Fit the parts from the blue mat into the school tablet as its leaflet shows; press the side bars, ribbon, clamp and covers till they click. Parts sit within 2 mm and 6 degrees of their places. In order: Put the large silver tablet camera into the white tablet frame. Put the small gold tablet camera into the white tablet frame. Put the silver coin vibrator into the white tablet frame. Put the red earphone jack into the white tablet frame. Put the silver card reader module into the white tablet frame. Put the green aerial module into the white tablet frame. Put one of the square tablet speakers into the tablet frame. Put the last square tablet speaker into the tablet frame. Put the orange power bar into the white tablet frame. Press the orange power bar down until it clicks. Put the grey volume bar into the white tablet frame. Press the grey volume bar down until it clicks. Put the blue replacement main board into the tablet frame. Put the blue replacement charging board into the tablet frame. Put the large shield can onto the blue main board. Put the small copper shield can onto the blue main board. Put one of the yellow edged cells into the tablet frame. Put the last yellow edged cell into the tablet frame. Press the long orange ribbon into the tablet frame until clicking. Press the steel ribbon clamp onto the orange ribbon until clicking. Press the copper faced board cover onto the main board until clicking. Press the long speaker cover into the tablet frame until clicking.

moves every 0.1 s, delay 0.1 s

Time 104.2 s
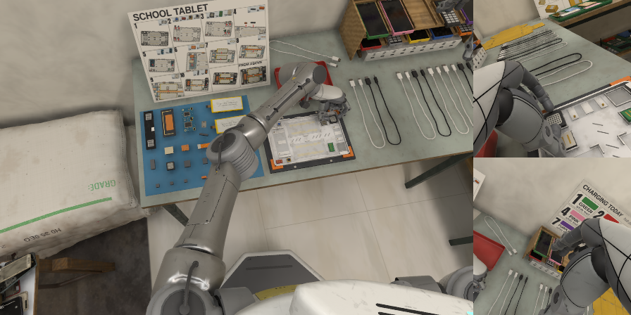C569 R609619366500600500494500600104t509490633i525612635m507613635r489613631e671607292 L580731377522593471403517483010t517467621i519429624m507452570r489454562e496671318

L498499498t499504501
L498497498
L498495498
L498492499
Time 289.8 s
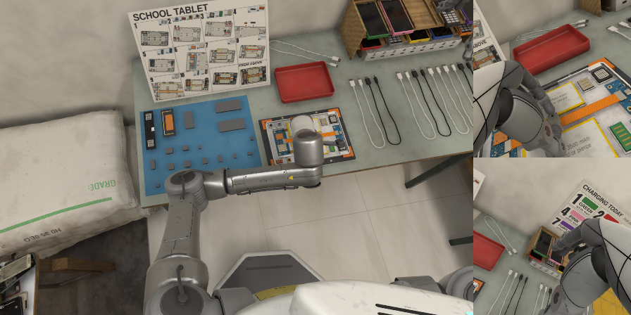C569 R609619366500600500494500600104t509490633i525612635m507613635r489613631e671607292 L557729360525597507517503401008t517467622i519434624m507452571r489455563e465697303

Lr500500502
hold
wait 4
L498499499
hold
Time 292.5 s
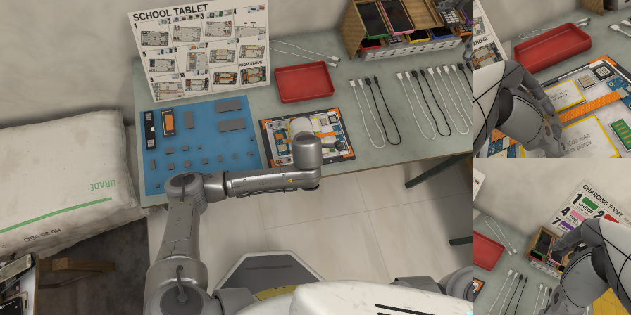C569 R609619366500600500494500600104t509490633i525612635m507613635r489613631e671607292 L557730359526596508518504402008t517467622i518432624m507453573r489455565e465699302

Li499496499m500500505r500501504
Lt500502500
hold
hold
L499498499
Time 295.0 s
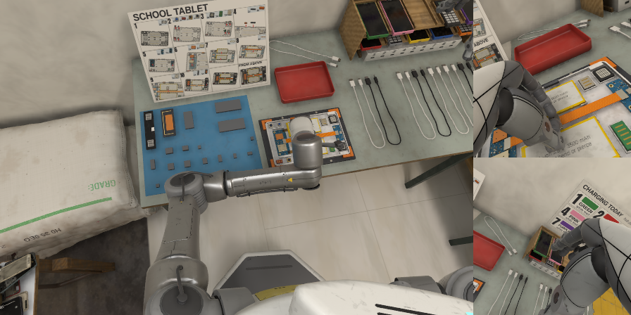C569 R609619366500600500494500600104t509490633i525612635m507613635r489613631e671607292 L557730359526596508518504402000t518459622i519439624m507454580r489456571e465699302

L499503499
L499502499
L499502499
hold
Li499500501
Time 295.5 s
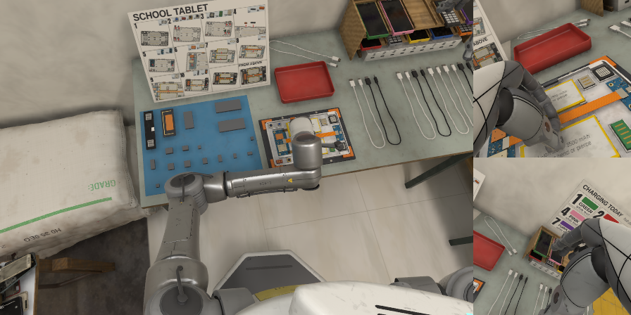C569 R609619366500600500494500600104t509490633i525612635m507613635r489613631e671607292 L557730359526596509518504402000t518459622i519439623m507453580r489456571e465699302

Lt500500501
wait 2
L499499499t499505501i499495501
L499497499t499508501i499493501
L498493499t498509500i498492500
L497489498i499497500
L495488496t500500499i500500499e496495504
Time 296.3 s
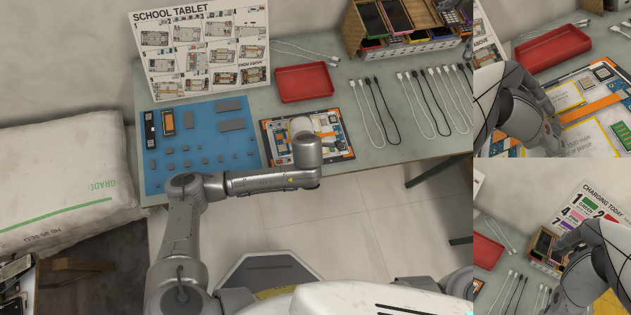C569 R609619366500600500494500600104t509490633i525612635m507613635r489613631e671607292 L557729359526596508518504402007t517466623i518433624m507453580r489456571e465699302

L494490495e495495503
L496493496
L498496498i500501500
Lt500499500
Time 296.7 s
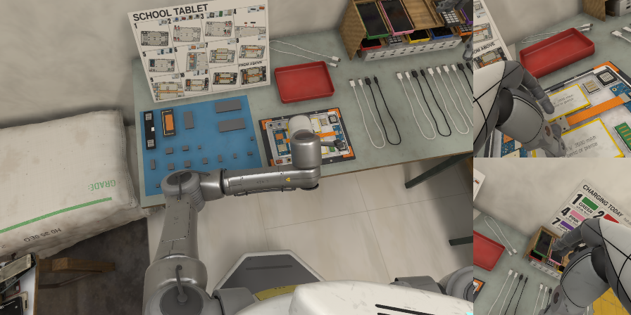C569 R609619366500600500494500600104t509490633i525612635m507613635r489613631e671607292 L555725358526596509518504402007t517466622i518432624m507453580r489456571e463697303

hold
hold
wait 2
L490497501500504499500t499504500i499496500
L480495503500509500500t499507500i499493500
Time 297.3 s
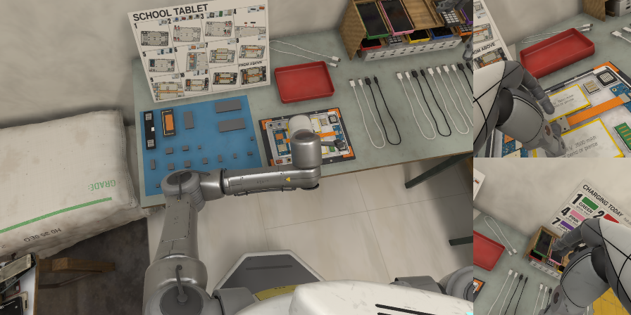C569 R609619366500600500494500600104t509490633i525612635m507613635r489613631e671607292 L555725358526596508518504402006t517465622i518433624m507453580r489456571e463697303

L467495504500514500500t498510500i499490500
L458495505500518500500t498511500i499490500e445481495
L450496506500519500500i499492500e440475492
L447496508500519500500t499505500e441472489
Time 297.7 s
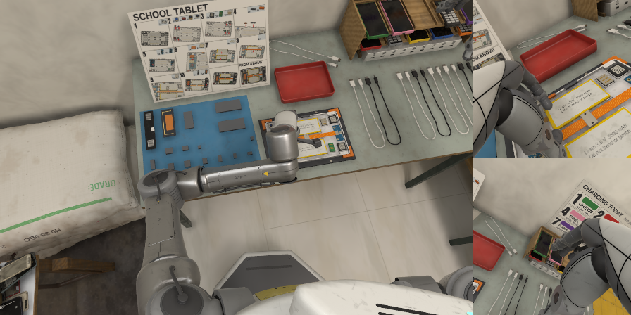C569 R609619366500600500494500600104t509490633i525612635m507613635r489613631e671607292 L542723360526596503499504400021t515475622i517423624m507453580r489456572e446692302

L446497508499520500500
L446497508499520500500
L446498507500519499500
L446498507500519499500
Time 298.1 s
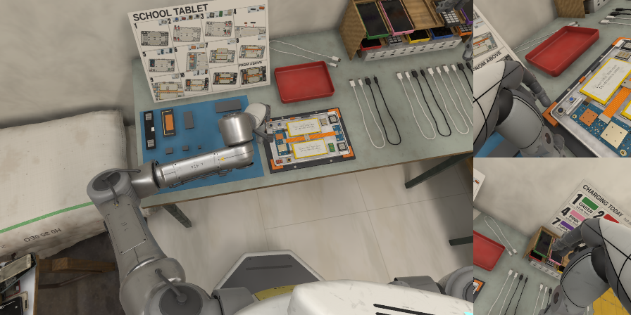C569 R609619366500600500494500600104t509490633i525612635m507613635r489613631e671607292 L520723364525597495469503405028t515480622i516418624m507453580r489456572e422679297

L445498508500519500500
L445498509500519500500
L445498509499519500500
L445498509500519500500
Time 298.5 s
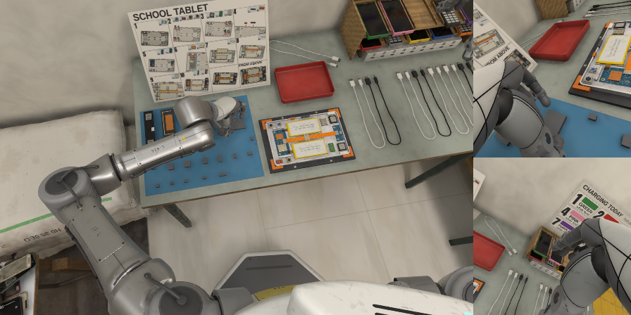C569 R609619366500600500494500600104t509490633i525612635m507613635r489613631e671607292 L496723368523597488443503418028t515480622i516418624m507453580r489456572e406661293

L446498508500519501500
L447499508500519501500
L448499507500519500500
L448500507499519500500
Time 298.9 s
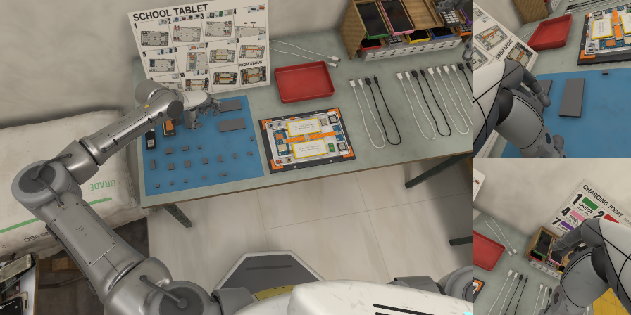C569 R609619366500600500494500600104t509490633i525612635m507613635r489613631e671607292 L473723372518597483422503437028t515480622i516418624m507453580r489456572e403650292

L449501507499520501500
L452503506499520501500
L460503505500520501500
L469503504500519501500
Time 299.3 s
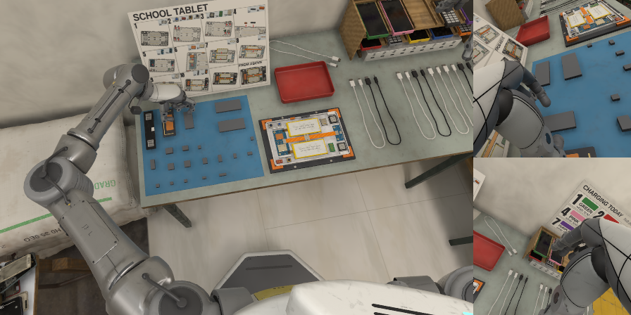C569 R609619366500600500494500600104t509490633i525612635m507613635r489613631e671607292 L450723376512597479408503462028t515480622i516418624m507453580r489456572e407654296

L479504502499514501500
L488505500499508501500
L494502499499504501500
hold
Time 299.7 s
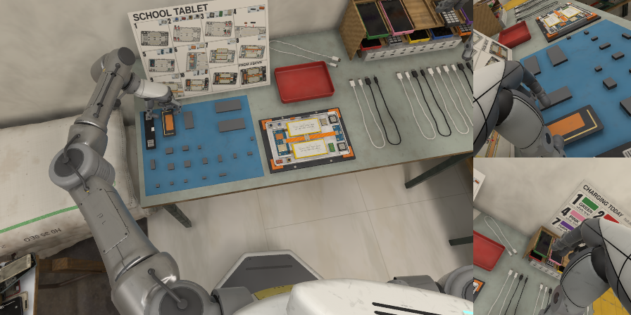C569 R609619366500600500494500600104t509490633i525612635m507613635r489613631e671607292 L440726378508597477402504482028t515480622i516418624m507453580r489456572e416656304

L500499498
hold
hold
hold
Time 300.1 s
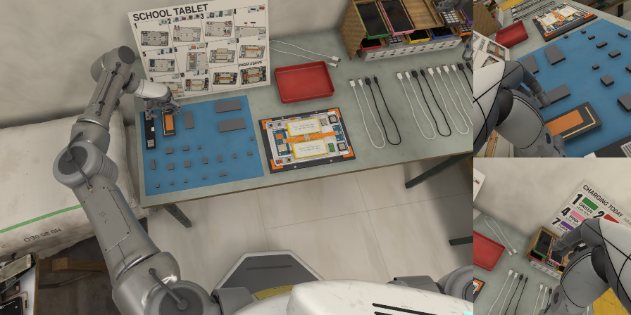C569 R609619366500600500494500600104t509490633i525612635m507613635r489613631e671607291 L439726378507597476401503483028t515480622i516418624m507453580r489456572e418656305

hold
L501499498
hold
L501499498
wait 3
L501505496
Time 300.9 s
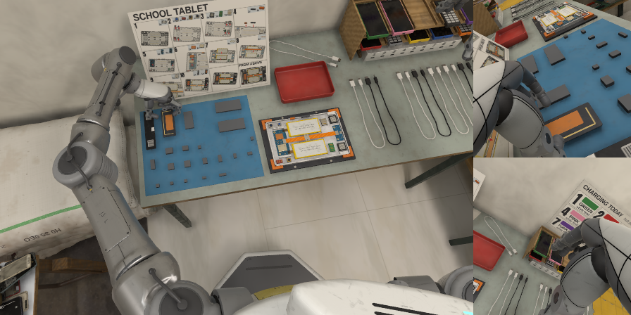C569 R609619366500600500494500600104t509490633i525612635m507613635r489613631e671607291 L440726377507597476401503483028t515480622i516418624m507453580r489456572e417656305

L502511493e502504500
L501513493
L501511495
L501508497
